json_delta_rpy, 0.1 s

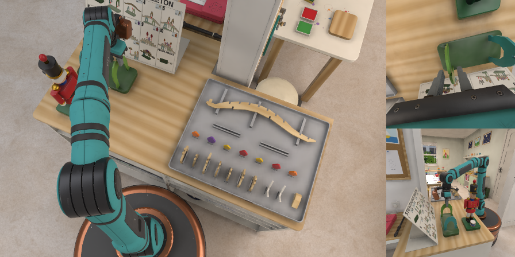R 612 324 153, 0 0 -100, -1 100 0, 31. Base. Camera 135 -189 1146, 32 13 -94, 39 -92 1

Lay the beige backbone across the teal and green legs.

{"arm": {"position": {"x": 0.9, "y": -11.4, "z": 7.8}, "rotation": {"roll": 0.0, "pitch": 0.0, "yaw": -1.8}, "grip": 0.29}}
